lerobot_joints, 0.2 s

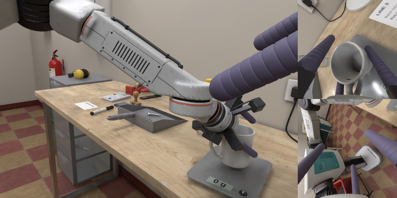R joints 142 78 61 119 130 83 -66, 439 -175 371, -7 82 -57, 98 -6 -21, 116. L joints 109 10 51 84 31 49 57, 827 -29 102, 81 -13 -57, -41 -81 -41, 90. Torso joints 755. Camera 278 -269 358, 63 72 -28, 76 -65 3
{"right_j1.pos": 142.2, "right_j2.pos": 77.7, "right_j3.pos": 60.8, "right_j4.pos": 119.3, "right_j5.pos": 130.1, "right_j6.pos": 83.5, "right_j7.pos": -65.6, "right_grip.pos": 100, "left_j1.pos": 108.6, "left_j2.pos": 10.4, "left_j3.pos": 50.9, "left_j4.pos": 83.6, "left_j5.pos": 31.4, "left_j6.pos": 49.2, "left_j7.pos": 57.2, "left_grip.pos": 78, "t1.pos": 754.7}

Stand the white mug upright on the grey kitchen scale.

{"right_j1.pos": 142.2, "right_j2.pos": 77.7, "right_j3.pos": 60.8, "right_j4.pos": 119.4, "right_j5.pos": 130.1, "right_j6.pos": 83.5, "right_j7.pos": -65.5, "right_grip.pos": 100, "left_j1.pos": 107.4, "left_j2.pos": 10.1, "left_j3.pos": 50.7, "left_j4.pos": 83.1, "left_j5.pos": 30.0, "left_j6.pos": 49.2, "left_j7.pos": 58.2, "left_grip.pos": 58, "t1.pos": 754.8}
